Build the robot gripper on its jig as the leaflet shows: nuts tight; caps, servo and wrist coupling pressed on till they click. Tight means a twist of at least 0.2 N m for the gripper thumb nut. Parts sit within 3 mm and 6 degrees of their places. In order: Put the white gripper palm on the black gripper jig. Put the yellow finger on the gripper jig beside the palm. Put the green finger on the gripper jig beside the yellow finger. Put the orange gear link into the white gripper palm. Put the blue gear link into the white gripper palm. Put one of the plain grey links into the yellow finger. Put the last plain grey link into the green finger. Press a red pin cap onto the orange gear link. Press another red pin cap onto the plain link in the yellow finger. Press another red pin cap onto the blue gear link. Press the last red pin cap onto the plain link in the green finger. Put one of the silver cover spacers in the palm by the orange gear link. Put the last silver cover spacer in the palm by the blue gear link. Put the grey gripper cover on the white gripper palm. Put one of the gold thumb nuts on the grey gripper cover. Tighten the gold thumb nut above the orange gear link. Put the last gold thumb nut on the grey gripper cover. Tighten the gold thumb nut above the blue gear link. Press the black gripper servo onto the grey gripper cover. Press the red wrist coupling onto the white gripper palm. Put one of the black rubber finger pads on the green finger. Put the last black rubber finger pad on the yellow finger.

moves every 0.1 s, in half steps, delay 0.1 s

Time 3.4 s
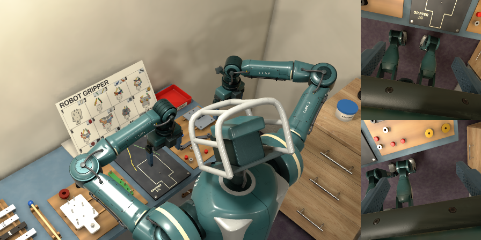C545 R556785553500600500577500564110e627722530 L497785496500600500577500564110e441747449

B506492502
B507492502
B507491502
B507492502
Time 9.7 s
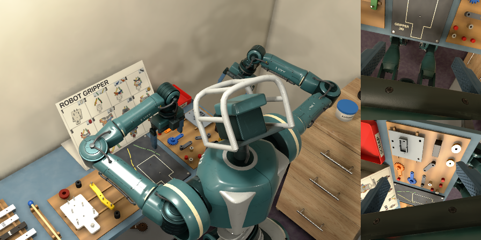C545 R562796591461592497581533451110e645760552 L500785516500600500575500567110e445747467

R436538481479518498500e454538535
R439540475480512491500e445530538
R440538471483508488500e444518536
R444532470488506484500e442506535
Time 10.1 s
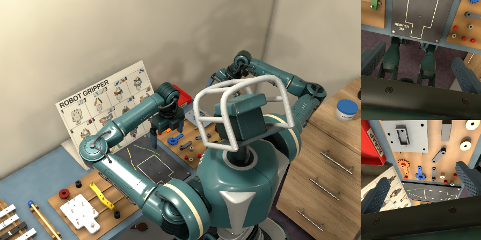C545 R548804587461591489573523436110e635768560 L500784516500600500575500567110e445747467

R449528471492506483500e442500532
R454522474496504481500e441492531
R460518477499504479500e445490527
R464512482503504480500e448482524
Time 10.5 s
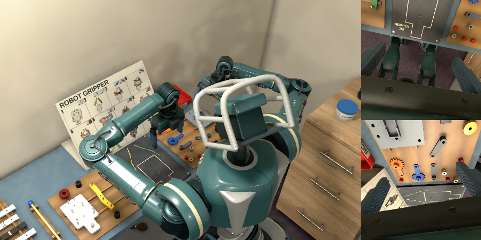C545 R537810581472595484572510432110e623769567 L500785515500600500575500567110e445747467

R471510486506504480500e448474521
R476506492508504482500e453476517
R482504495509506483500e456472514
R487502498510506485500e466474510
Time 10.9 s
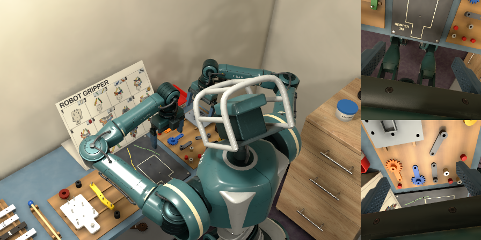C545 R531812578486598489571502429110e612764571 L500784516500600500575500567110e445747467

R490498501510504485500e467474509
R491498503510504488500e474480508
R494500503507504490500e480484502
R497498503506502495500
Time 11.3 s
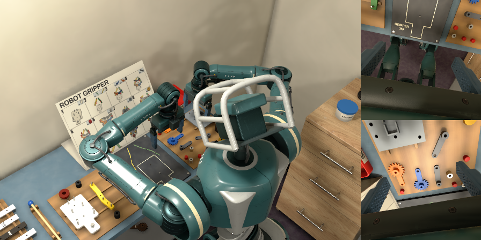C545 R528812578496600496568500427110e605759573 L500784515500600500575500567110e445747467

R498498504504502496500
hold
hold
hold
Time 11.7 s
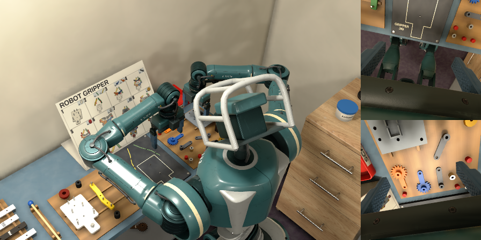C545 R528812579500600500567500426110e603758573 L500785515500600500575500567110e445746467

L485508492e489496483
Re500492500 L467518482e476492462
L442530467e461504441
L424538454e450520421
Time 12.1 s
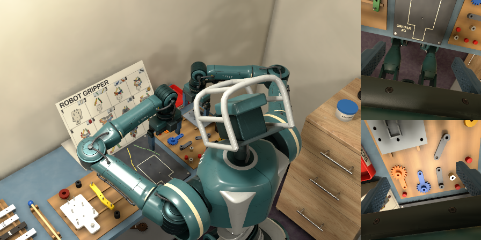C545 R528812579500600500567500426110e603757573 L496786514500600500575500567110e442746463

L413546448
L407544448
L407544448
L406544446500498500497
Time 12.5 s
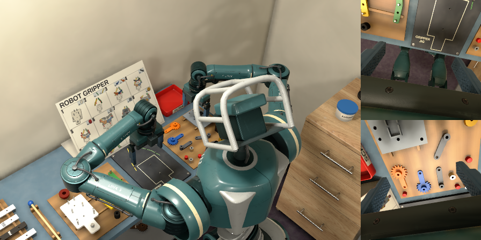C545 R528812579500600500567500426110e603757573 L479795504500600501575499567110e433751445

L407544445
L411542443499500501500
L414542446
L413542448
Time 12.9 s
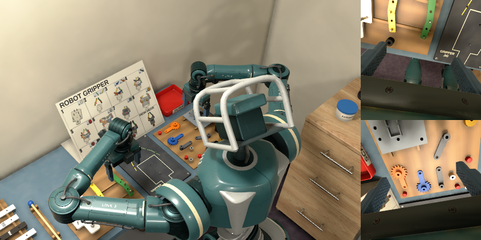C545 R528812579500600500567500426110e603757573 L460804492501600501574499567107e428758424

L412542451e505510421
L415542451500498500497e509504428
L414544452500498500507
L412552451
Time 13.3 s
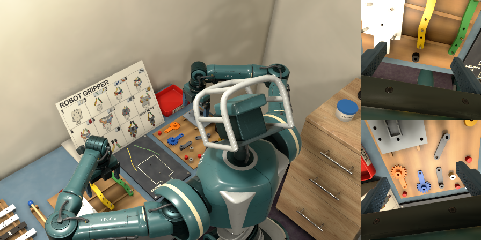C545 R528812579500600500567500426110e603757573 L442813481501600500574499567104e429760407

L421566456
L435574465
L458566479
L481550488
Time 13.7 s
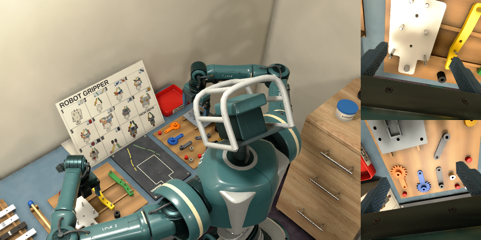C545 R528812579500600500567500426110e603757573 L425826472501600500574499567104e432764398

L496526496
hold
L501500501
hold
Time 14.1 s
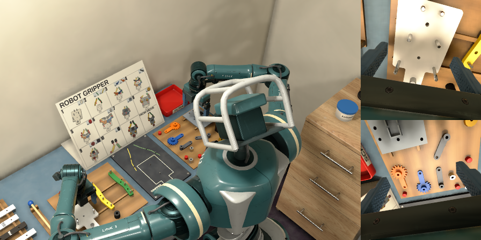C545 R528812579500600500567500426110e603757573 L423833470500600500574500567104e432765397

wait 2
L500510500
L499520499
L499526499
L499524499
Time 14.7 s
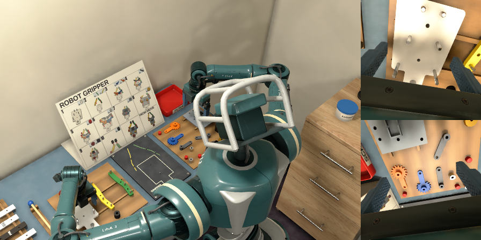C545 R528812579500600500567500426110e603757573 L423836470501600500574499568104e432766397

L499514499
hold
L500500500
L500500500500500500478
hold
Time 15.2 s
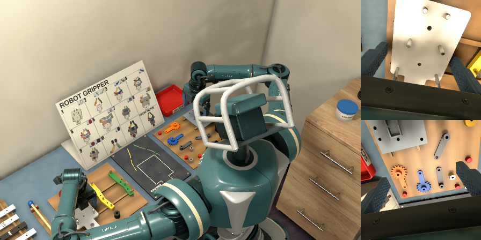C545 R528812579500600500567500426110e603757573 L423838470500600500574500567104e432767397

hold
hold
hold
hold
L504484502
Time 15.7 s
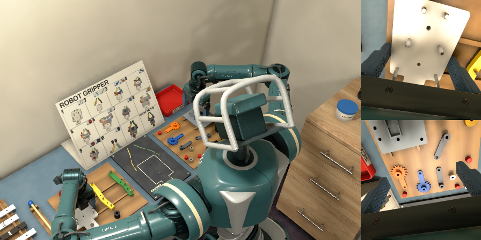C545 R528812579500600500567500426110e603757573 L423838470500600500574499567092e432767397

L511466506
L533456524
L559458543
L579474558
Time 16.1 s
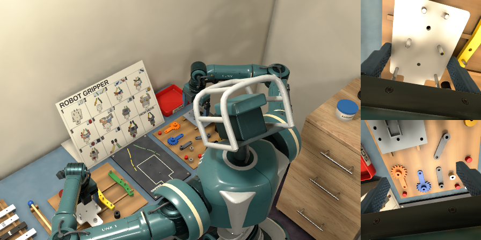C545 R528812579500600500567500426110e603757573 L427832473500600500574500568092e432766398

L584488564e487502567
L588498565e489504579
L590498564e493506583
L591498562
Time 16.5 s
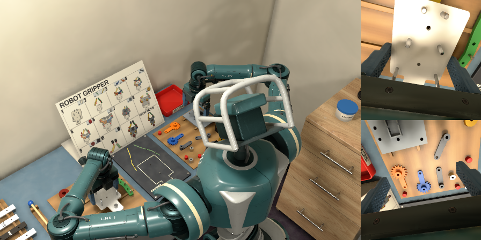C545 R528812579500600500567500426110e603757573 L445830487500600500574500568092e429766411

L591494562
L591496565
L590498564
L589500562
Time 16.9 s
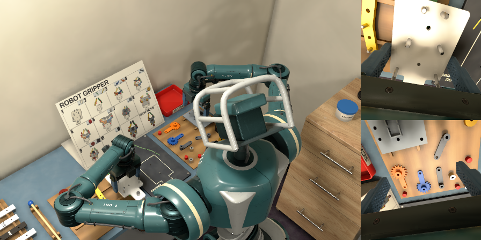C545 R528812579500600500567500426110e603757573 L464829500500600500574500568092e430769431

L590498561
L590502558
L585506555
L561516542
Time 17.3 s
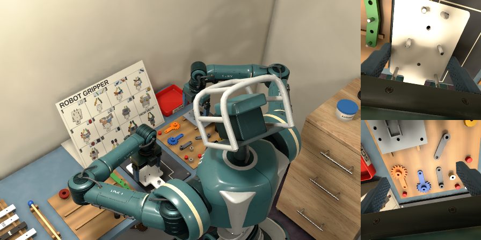C545 R528812579500600500567500426110e603757573 L483830513500600500574500568092e436771451

L535522525
L515516510
hold
hold
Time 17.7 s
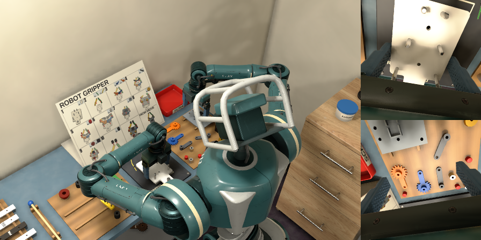C545 R528812579500600500567500426110e603757573 L490833518500600500574500568092e441774460

hold
L501508510
L502514520
L504516521
L502514517
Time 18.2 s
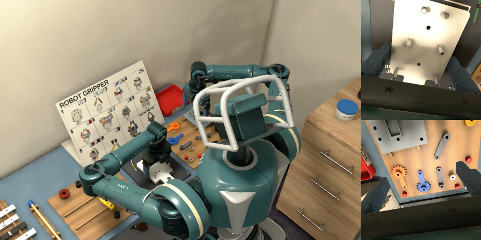C545 R528812579500600500567500426110e603757573 L490835520500600500574500568092e442775462

L501512510
L501508504
L500512500
L500516500
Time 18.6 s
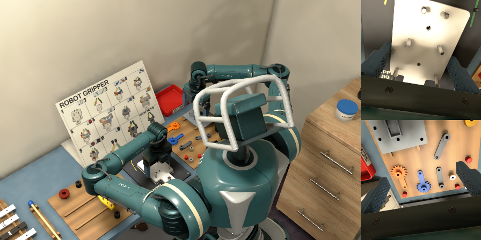C545 R528812579500600500567500426110e603757573 L491837522500600500574500567092e444776463

L499512501
L500504500
hold
hold
L500502500500500500514
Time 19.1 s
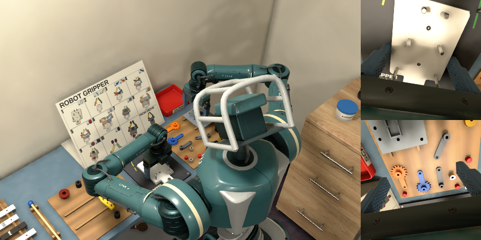C545 R528812579500600500567500426110e603757573 L490839522500600500574500567092e444777463

L500502500500500500508
L500502500
hold
L500492500
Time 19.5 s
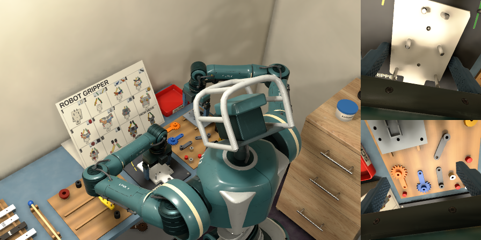C545 R528812579500600500567500426110e603757573 L490840522500600500574500567100e444777463

L500476500
L489456494500500500496
L468444481500502500500
L443450466500504500486
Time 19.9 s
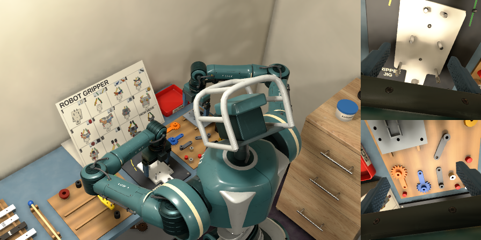C545 R528812579500600500567500426110e603757573 L489833521500600500574500567096e443775463

L424472457500504500500
L414490449499506501481
L411498446499508501500
L413498448500508500482
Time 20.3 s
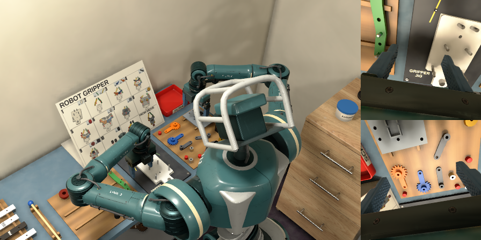C545 R528812579500600500567500426110e603757573 L473828511500600500577500564069e435770449

L413498448500506500500
L413500448500506500482
L413500448499506501500
L414504449499506501484
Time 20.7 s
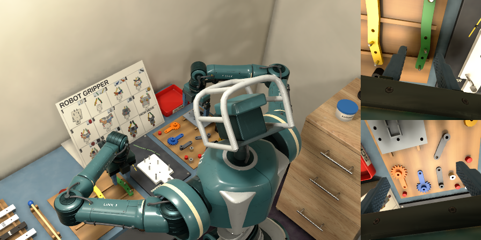C545 R528812579500600500567500426110e603757573 L455828500500600501580499560042e430769431

L417512452499506501500
L433522461500504500500
L460528477500502500500
L480526491
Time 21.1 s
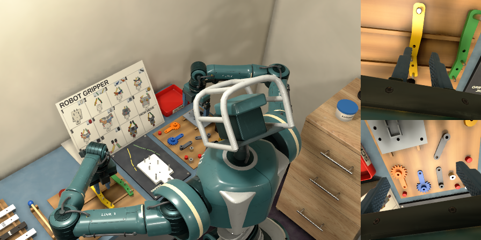C545 R528812579500600500567500426110e603757573 L439831491500600501582499557030e429768418

hold
hold
hold
L501510499500502500500
L500520497e500500500
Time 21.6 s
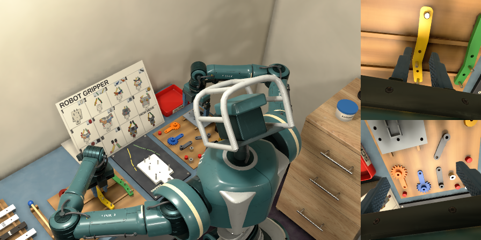C545 R528812579500600500567500426110e603757573 L438833490500600500582500557030e429769416

L499526496
L499522499
L501514499
hold
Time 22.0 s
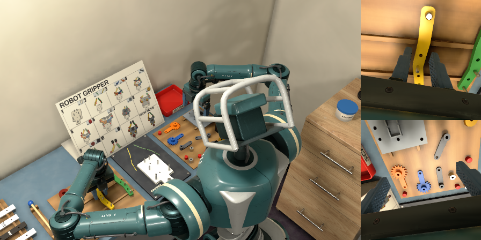C545 R528812579500600500567500426110e603757573 L438838490500600500582500557030e429770417

hold
L500500500500500500479
hold
hold
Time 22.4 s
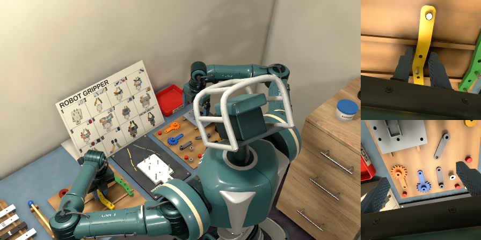C545 R528812579500600500567500426110e603757573 L438838490500600500582500557023e429770417

hold
hold
hold
L501482501
L505464506
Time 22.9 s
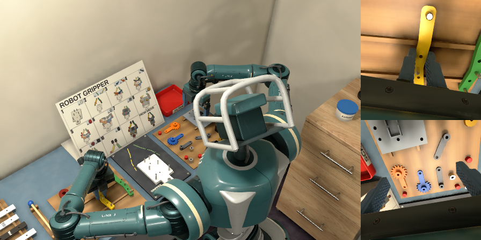C545 R528812579500600500567500426110e603757573 L438838490500600500582500557017e429770417

L516450529500504500500
L529450558500510500500
L543466581500516500500
L549488591500520500500
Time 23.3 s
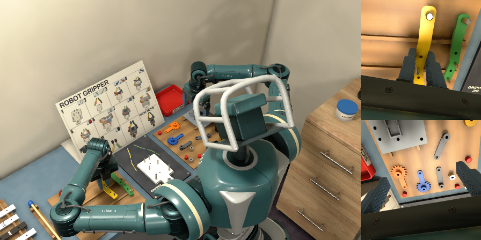C545 R528812579500600500567500426110e603757573 L442829498500600500585500553017e429767422

L552498594500522500500
L552498594500522500500
L552498594501522501500
L552502594501522501500
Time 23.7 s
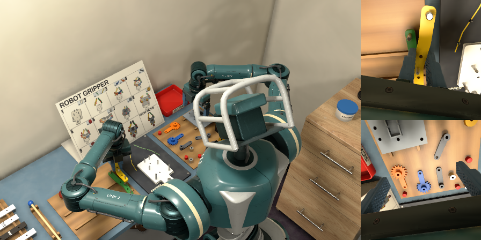C545 R528812579500600500567500426110e603757573 L453828518500600499592500539017e432768443

L548514589501520501500
L541528579501518499500
L528538553501512499500
L513538526501506501500
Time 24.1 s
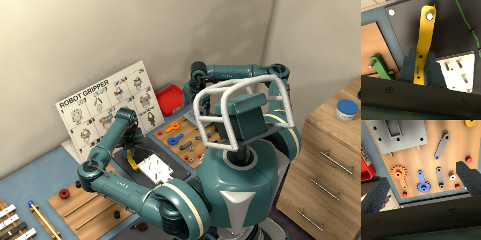C545 R528812579500600500567500426110e603757573 L462832535501600500597500525017e441770462

L503526509501502501500
hold
hold
hold
L497504497
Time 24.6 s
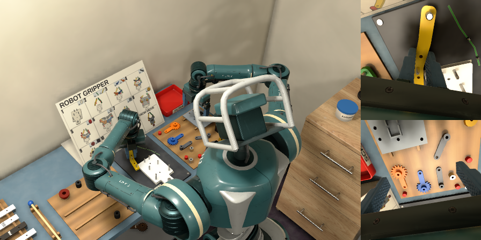C545 R528812579500600500567500426110e603757573 L463836537500600500597500524017e444773465

L496510496500502500500
L497518497
L500520500
hold
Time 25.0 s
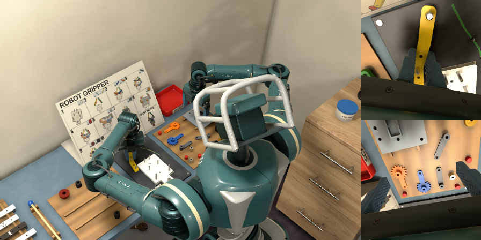C545 R528812579500600500567500426110e603757573 L463838537500600500597500523017e444774465

L500504500
L500500500
hold
L500500500500500500515
L500500500500500500509
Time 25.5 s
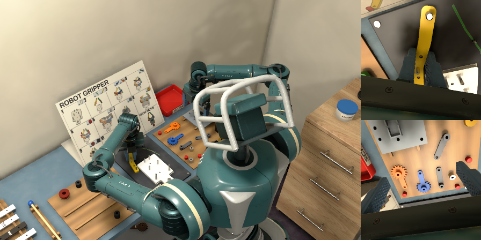C545 R528812579500600500567500426110e603757573 L463839537500600500597500523018e444774465

hold
hold
L500498500
L500484500
L499468499500498500500
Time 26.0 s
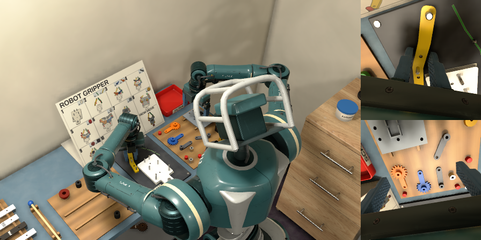C545 R528812579500600500567500426110e603757573 L463839537500600500597500523026e444774465

L494452481500490500500
L491450462500480500504
L486464447500470500500
L485484443500466500500
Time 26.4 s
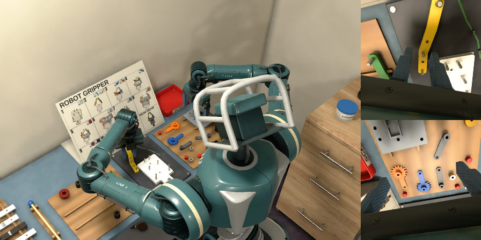C545 R528812579500600500567500426110e603757573 L462830532500600500595500532030e441770461

L486496444499464499500
L489498444499464499500
L488500446500464500500
L488502446500466500500
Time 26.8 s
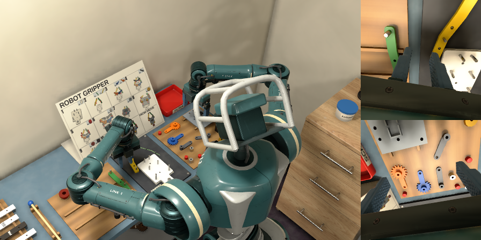C545 R528812579500600500567500426110e603757573 L459828520500600500583500556030e435769450

L486508444499466499500
L486516444499468499500
L489524456500476500500
L492526471500486500500e495506474
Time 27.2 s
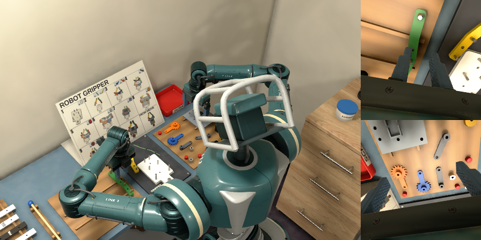C545 R528812579500600500567500426110e603757573 L456831509500600500567500574030e431770439

L496518487e499500493
L500506497500498500500
hold
hold
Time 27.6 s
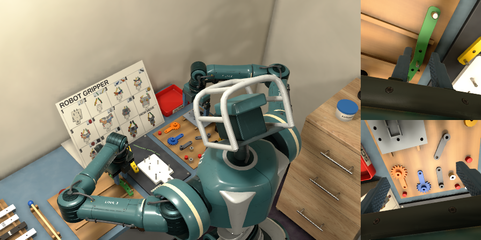C545 R528812579500600500567500426110e603757573 L456834506500600500564500577030e431771435

L497510500
L497520500
L497524500
L499522501
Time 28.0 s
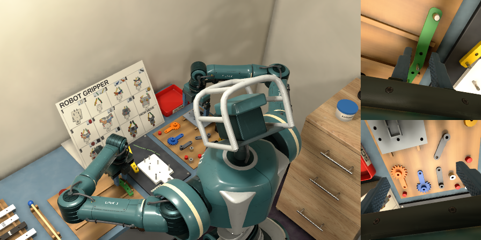C545 R528812579500600500567500426110e603757573 L455836506500600500564500577030e431772435

L500514500
hold
hold
L500500500500500500479
hold
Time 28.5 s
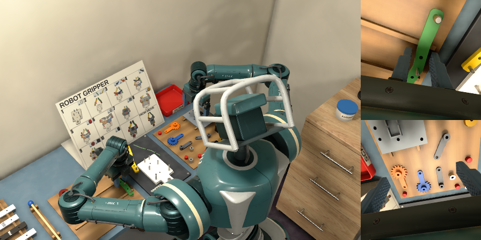C545 R528812579500600500567500426110e603757573 L455839506500600500564500577030e431773435

hold
hold
hold
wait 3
L500484500
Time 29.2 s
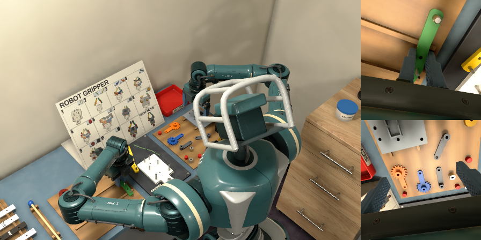C545 R528812579500600500567500426110e603757573 L455839506500600500564500577017e431773435

L504464504
L512446524500496500500
L525442548500492500500
L539458573500486500500
